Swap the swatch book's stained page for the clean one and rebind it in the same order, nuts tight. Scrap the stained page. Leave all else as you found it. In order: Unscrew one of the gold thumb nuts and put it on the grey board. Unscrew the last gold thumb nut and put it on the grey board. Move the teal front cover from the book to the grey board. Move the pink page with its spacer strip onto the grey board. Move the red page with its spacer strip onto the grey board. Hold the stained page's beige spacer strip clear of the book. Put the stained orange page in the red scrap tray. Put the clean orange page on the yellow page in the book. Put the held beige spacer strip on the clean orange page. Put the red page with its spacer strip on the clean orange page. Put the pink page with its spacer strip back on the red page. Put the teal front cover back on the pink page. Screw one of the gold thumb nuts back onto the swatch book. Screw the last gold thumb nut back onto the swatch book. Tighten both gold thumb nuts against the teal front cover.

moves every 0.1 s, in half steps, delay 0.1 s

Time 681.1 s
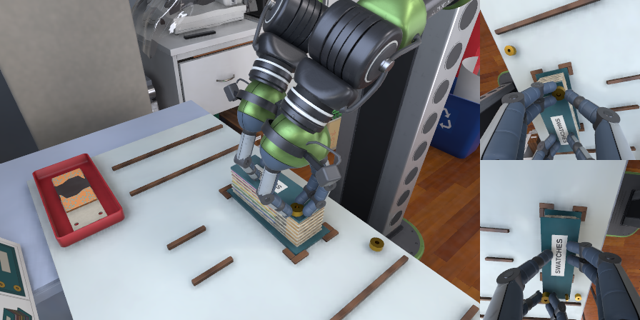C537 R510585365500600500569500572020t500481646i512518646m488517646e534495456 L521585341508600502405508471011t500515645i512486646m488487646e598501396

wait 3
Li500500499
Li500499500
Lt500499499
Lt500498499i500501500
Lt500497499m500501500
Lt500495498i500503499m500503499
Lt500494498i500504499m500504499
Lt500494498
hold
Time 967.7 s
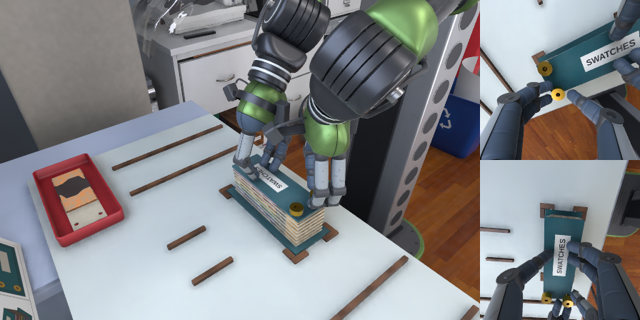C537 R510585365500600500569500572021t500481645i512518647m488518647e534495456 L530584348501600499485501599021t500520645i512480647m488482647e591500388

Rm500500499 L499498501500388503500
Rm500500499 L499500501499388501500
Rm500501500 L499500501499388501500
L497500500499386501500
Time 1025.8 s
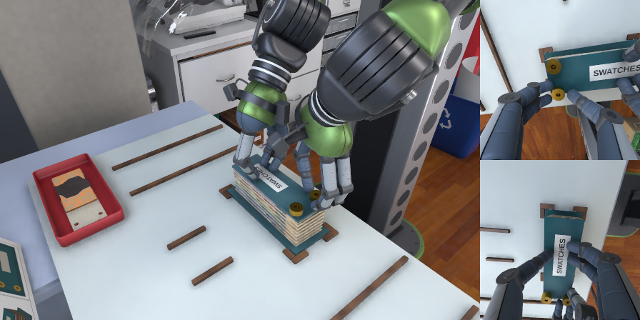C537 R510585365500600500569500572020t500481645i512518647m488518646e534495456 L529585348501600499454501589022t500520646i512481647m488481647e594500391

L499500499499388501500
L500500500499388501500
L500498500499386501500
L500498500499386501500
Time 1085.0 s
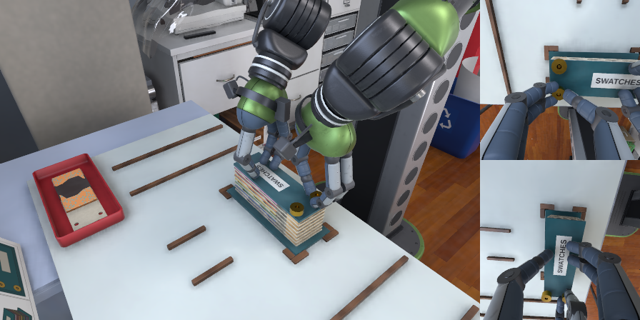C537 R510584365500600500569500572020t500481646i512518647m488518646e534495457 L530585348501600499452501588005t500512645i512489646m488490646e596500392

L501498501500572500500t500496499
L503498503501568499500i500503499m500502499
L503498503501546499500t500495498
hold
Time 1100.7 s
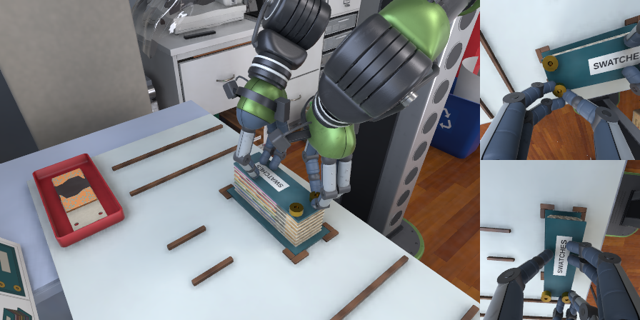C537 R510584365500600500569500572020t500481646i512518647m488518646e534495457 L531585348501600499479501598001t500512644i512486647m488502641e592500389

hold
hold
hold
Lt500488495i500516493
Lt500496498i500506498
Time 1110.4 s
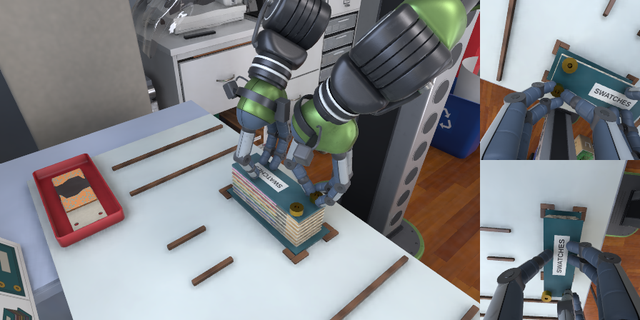C537 R510584365500600500569500572020t500481646i512518647m488518646e534495457 L530585349501600500419501559000t500509644i512486647m488499643e601501398

Li500515494m500490504
Lt500491496i500519492m500491504
L501498501500502500500t500489495m500492504
L501498501500516500500i500518492
L501500501500530500500t500490495m500491504
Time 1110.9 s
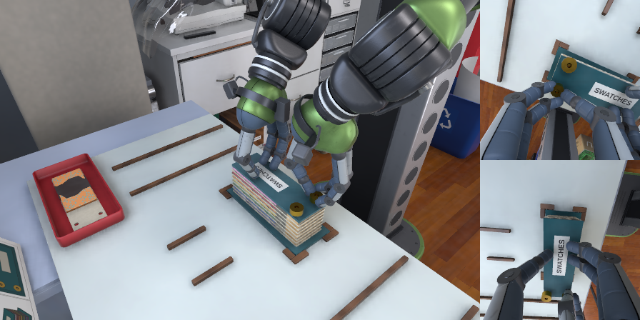C537 R510584365500600500569500572020t500481646i512518647m488518646e534495457 L530585349501600500420501561000t500509644i512486648m488499643e601501397

L504500501500540500500t500491496
L504498501500542500500
L503498500500544500500t500492496i500517492m500489504
L503498500500540500500
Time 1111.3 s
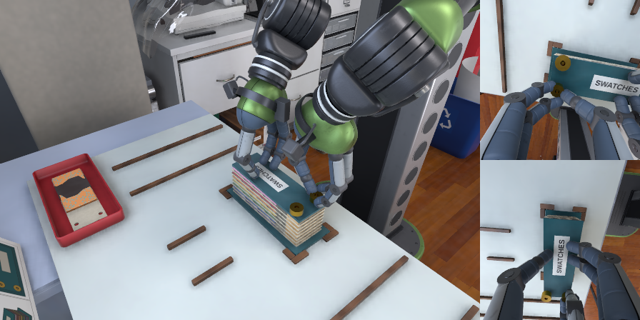C537 R510584365500600500569500572020t500481646i512518647m488518646e534495457 L530585349501600499436501577000t500509644i512486648m488499643e598501395

L503498500500528500500
Lt500491496i500522490m500490504
Lt500488494i500523489m500496502
L500498503500502500500t500485493i500524489m500508497
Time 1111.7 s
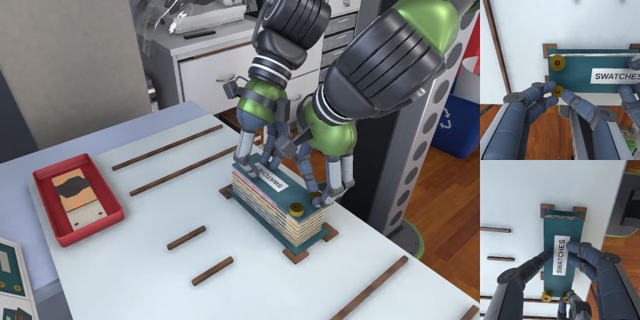C537 R510584365500600500569500572020t500481646i512518647m488518646e534495457 L530585349501600499449501586004t500510644i512487647m488490646e596501393

L500498503t500484492m500514493
L500498503500504500500i500525488
L501498501500516500500m500506497
L501498501500530500500i500526487m500498501
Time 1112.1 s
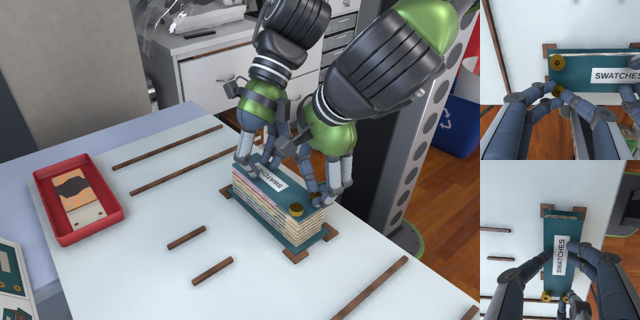C537 R510584365500600500569500572020t500481646i512518647m488518646e534495457 L530585349501600499451501587000t500509644i512487647m488501642e596501393

L501498501500538500500t500486493i500523489m500502499
L501498501500542500500
L503498500500544500500
L501498501500542500500
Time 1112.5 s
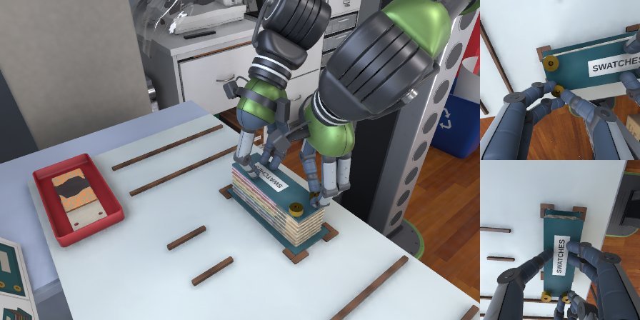C537 R510584365500600500569500572020t500481646i512518647m488518646e534495457 L531585349500600499471501596000t500510644i512486647m488501641e594500391

L501498501500530500500
hold
hold
hold
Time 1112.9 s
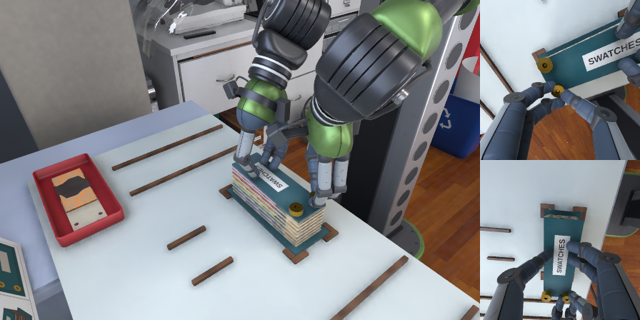C537 R510584365500600500569500572020t500481646i512518647m488518646e534495457 L531585348500600499487501599000t500509644i512486647m488501641e592500389

Lt500490496i500518492m500501500
Lt500497499i500506498m500501500
Lt500501500i500499500m500499500
Lt500502500i500498500m500498500
Lt500503500i500498500m500496500
Lt500504500i500497500m500495501
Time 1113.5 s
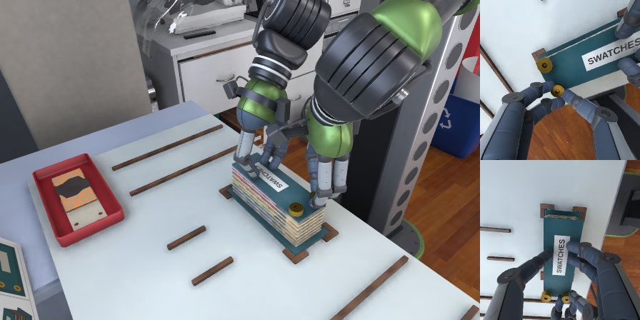C537 R510584365500600500569500572020t500481646i512518647m488518646e534495457 L531585349500600499488501599002t500511644i512484648m488501641e591500389

Lt500510501i500493499m500481504
Lt500508501i500494499m500476505
L500498500500500500500t500506501i500497500m500472506
Lm500485503
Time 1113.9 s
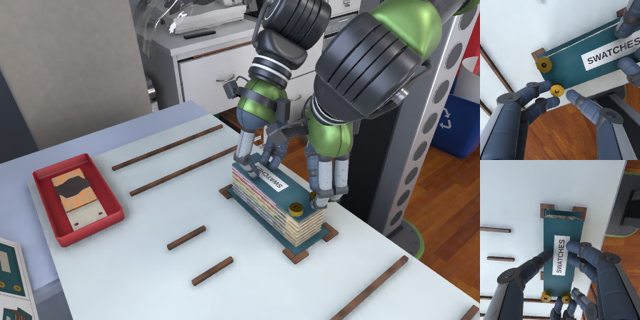C537 R510584365500600500569500572020t500481646i512518647m488518646e534495457 L531585349500600499488501599019t500520645i512478647m488488644e591500389

Li500501500m500498501
L500496503t500501500m500504500
L500494503500496500500m500505500
L500494503500480500500
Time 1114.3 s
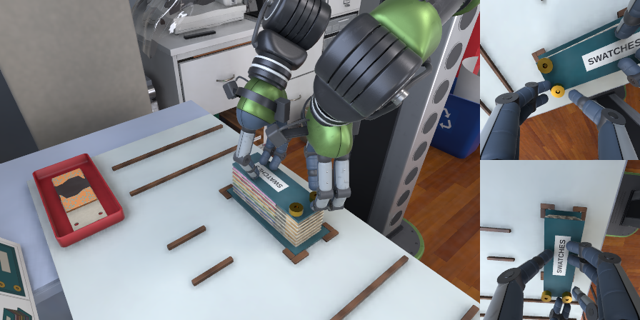C537 R510584365500600500569500572020t500481646i512518647m488518646e534495457 L531585348500600499488501599028t500522645i512478647m488476647e591500389

L500496506500460500500
L500498506500446500500
L497498506500440500500
L499498504500440500500
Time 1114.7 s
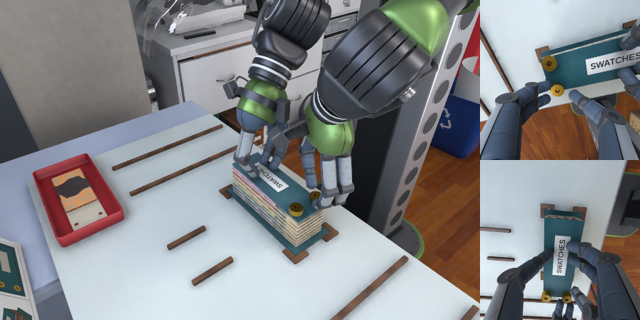C537 R510584365500600500569500572020t500481646i512518647m488518646e534495457 L530584349501600499469501595027t500522645i512478647m488479647e594500391

L497498503499440501500
L497498503499440501500
L497498503499440501500
L499498504500440500500
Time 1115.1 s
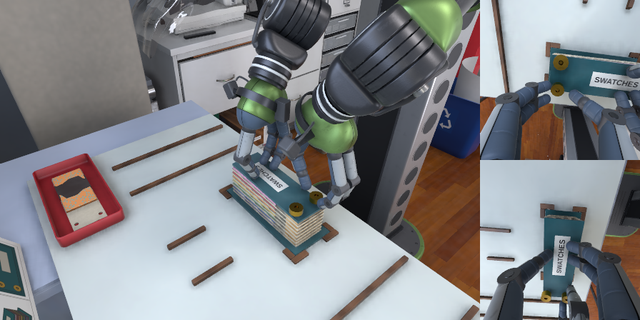C537 R510584365500600500569500572020t500481646i512518647m488518646e534495457 L530584349501600500436501577027t500522645i512478647m488479647e598501395

L499498504500442500500
L497498503499442501500
L497500503499442501500
L496500501499440501500
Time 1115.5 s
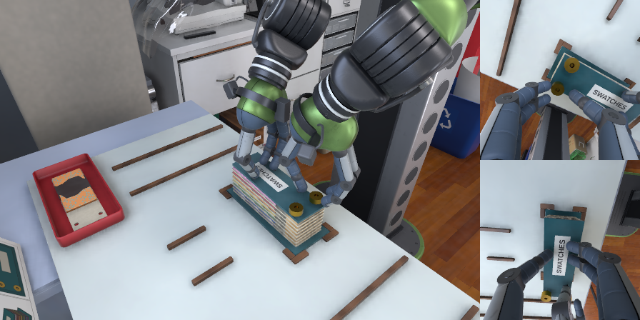C537 R510584365500600500569500572020t500481646i512518647m488518646e534495457 L530584349502600500413501548027t500522645i512478647m488479647e602501399

L497500503500440500500
L497498500499440501500
L499498501499444501500
L499500501499462501500
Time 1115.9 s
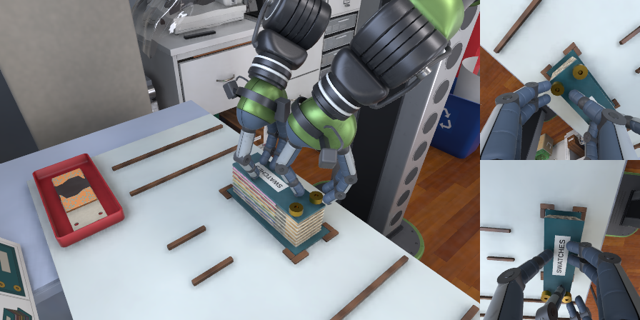C537 R510584365500600500569500572020t500481646i512518647m488518646e534495457 L529584349501600501401501513027t500522645i512478647m488479647e606501402

L500504503
hold
hold
hold
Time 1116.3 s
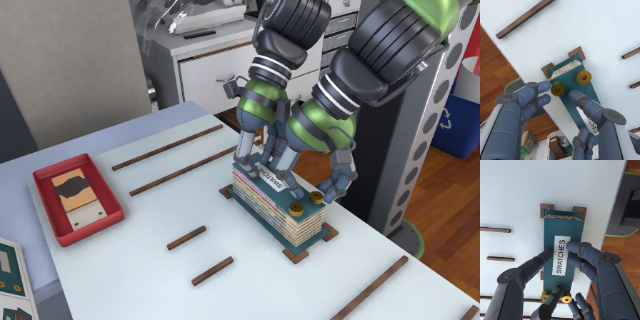C537 R510584365500600500569500572020t500481646i512518647m488518646e534495457 L529585349501600501400501496027t500522645i512478647m488479647e607501404

L500500500t500496500i500505500m500504500
L501500499t500495500i500506500m500505500
Lm500505500
L500500500t500495500i500506500m500505500
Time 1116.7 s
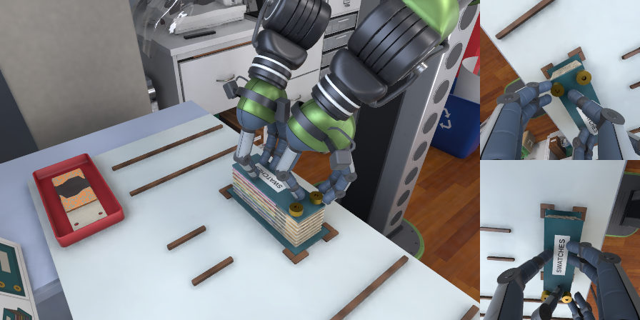C537 R510584365500600500569500572020t500481646i512518647m488518646e534495457 L529585349501600500400501497022t500520645i512480647m488481647e607501403

Lt500495500i500506499m500505500
Lt500495500i500507499m500505500
Lt500495500i500507499m500505500
Lt500495500m500506500
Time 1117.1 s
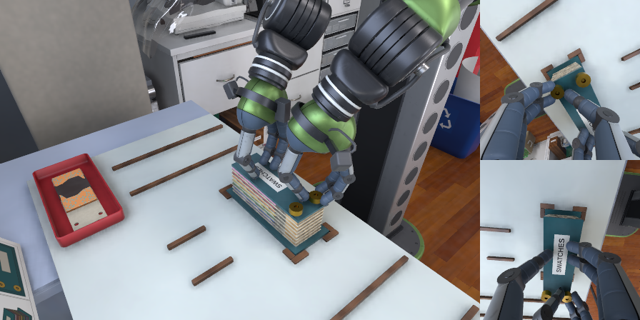C537 R510584365500600500569500572020t500481646i512518647m488518646e534495457 L529585348501600500400501497011t500514646i512485647m488487647e607501403

Lt500495500i500501500m500506500
Lt500499500i500501499m500506500
Lt500495497i500507497m500504498
Lt500485493i500517494m500510495
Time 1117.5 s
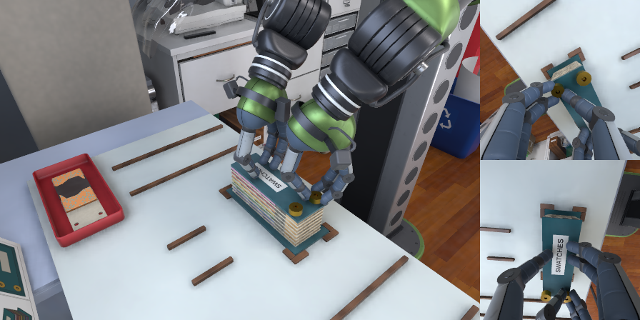C537 R510584365500600500569500572020t500481646i512518647m488518646e534495457 L529585348501600500400501497005t500511646i512483648m488493647e607501403

Lt500477488i500523491m500516491
Lm500513493
L501500501t500486493i500519493m500503499
Rt500499500 Lt500491495m500501500
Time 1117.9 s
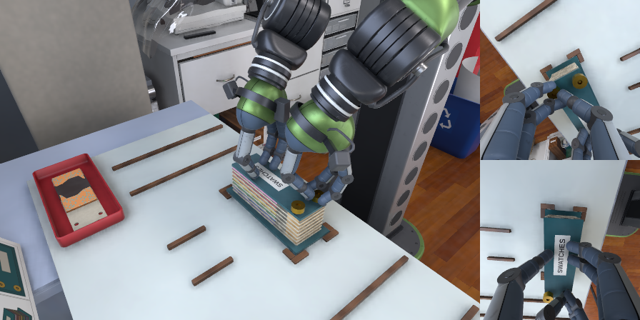C537 R510584365500600500569500572019t500482645i512518647m488518646e534495457 L528584347500600499400500497000t500500640i512491645m488507640e606501403

Lt500495498i500505498m500500501
L511508503500500497500t500494498i500503499m500502499
R503498500 L503498500500500500500t500494498i500502500m500502499
Lt500493496i500503499m500503498
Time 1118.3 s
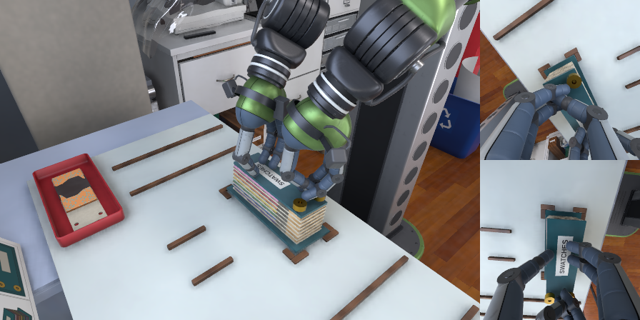C537 R510584365500600499569501572019t500482645i512518647m488518646e534495457 L527584348500600500400500496000t500494638i512506640m488509640e606501403

Lt500494498i500502500m500501500
Lt500491495i500504498m500503498
Lm500504498
Lt500490493
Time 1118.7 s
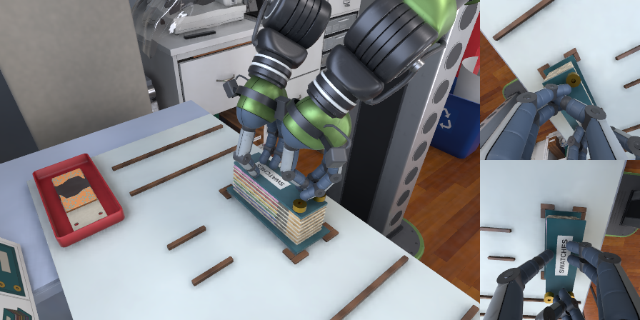C537 R510583365500600500569500572020t500481645i512518647m488518646e534495457 L527584348500600500400500496000t500493639i512507641m488510641e606501403

hold
Lt500489493i500504497m500505497
L508504500t500490494i500504498
Lm500503499
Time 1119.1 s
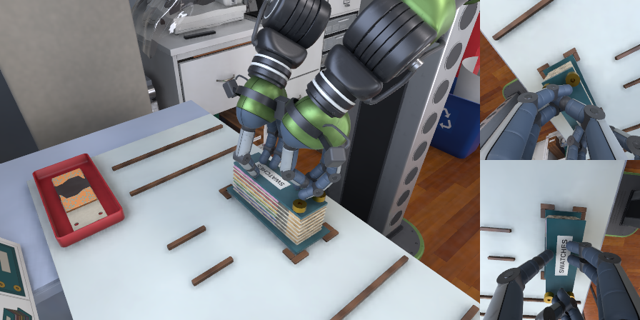C537 R510583365500600500569500572020t500481645i512518647m488518646e534495457 L526583348500600500400500496000t500492638i512509639m488514638e606501403

Lm500502499
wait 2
L508502500
Rt500499501 L507500502
L507498502
L507496502
L506494500
Rt500498500 L506492500
L504490501
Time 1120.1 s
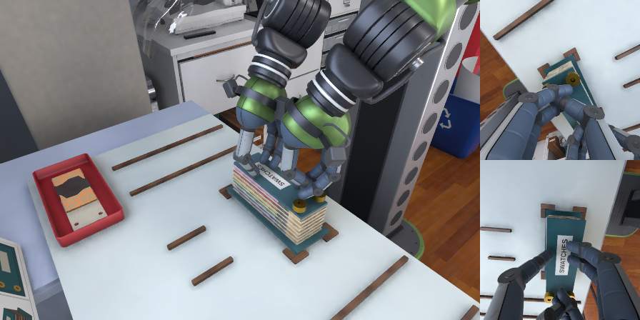C537 R510583365500600500569500572019t500482646i512518647m488518646e534495457 L526583348500600500400500496000t500492639i512509640m488514638e606501403

Rt500499500 L503490500t500516508i500486507m500482508
Rt500501500 L501492501
L499492501t500516508
Lm500489505
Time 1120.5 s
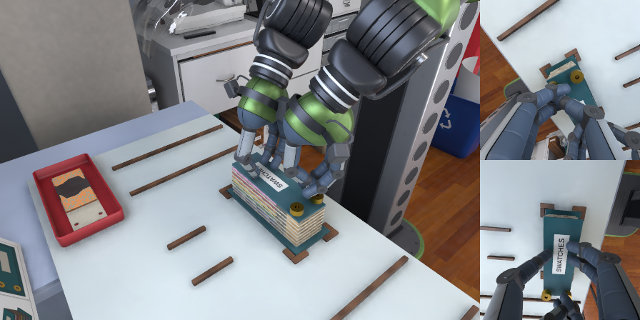C537 R510583365500600500569500572021t500480646i512518647m488518646e534495457 L527582348500600500400500496000t500493640i512505642m488507642e607501403

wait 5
L500498503
hold
hold
L500498503i500492504
